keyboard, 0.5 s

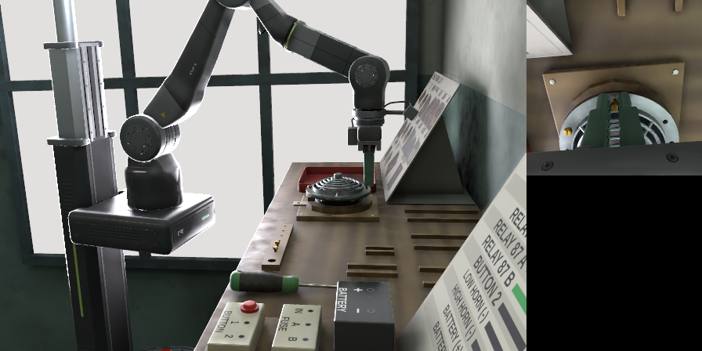R 216 308 1228, 0 100 0, -15 0 -99, 8. Base. Camera 378, -1 23 97, 100 4 0

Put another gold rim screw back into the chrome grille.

> d1 f3 x8
